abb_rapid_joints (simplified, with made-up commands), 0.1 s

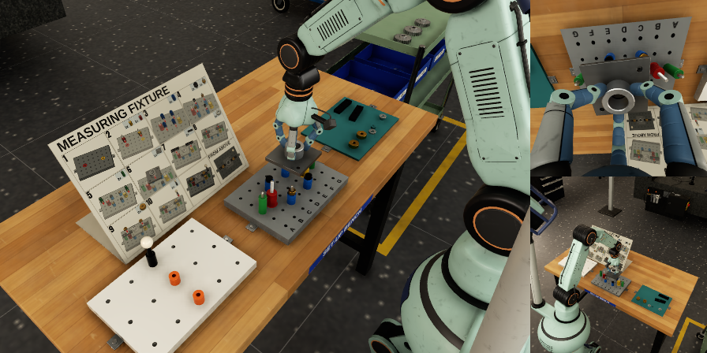R joints 5 17 111 1 45 -62, 435 -43 982, 0 0 -100, 56 83 0, 39, tips 0 -27 146, 23 13 146, -24 14 146. Torso joints 281. Base. Camera 5 610 1619, 45 -57 -69, -78 -63 1
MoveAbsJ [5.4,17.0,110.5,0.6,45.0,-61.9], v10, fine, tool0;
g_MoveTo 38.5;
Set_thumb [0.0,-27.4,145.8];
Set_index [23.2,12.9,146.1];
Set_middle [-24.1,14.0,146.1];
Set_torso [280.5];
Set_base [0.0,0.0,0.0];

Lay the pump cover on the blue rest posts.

MoveAbsJ [3.5,18.5,112.3,0.9,41.9,-60.3], v200, fine, tool0;
g_MoveTo 23.7;
Set_thumb [0.0,-4.5,135.4];
Set_index [-6.3,-3.3,128.8];
Set_middle [4.1,-3.8,129.1];
Set_base [0.0,0.1,0.0];
